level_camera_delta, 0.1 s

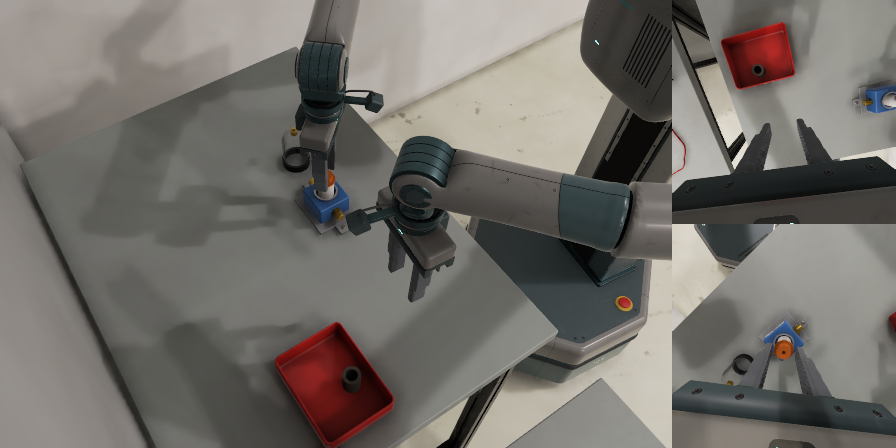R -24 933 752, 0 100 0, -25 0 -97, 43. L 105 862 489, 1 100 0, -47 0 88, 48. Camera 1041, 0 82 57, 100 0 0

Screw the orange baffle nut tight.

R500500500500426500500
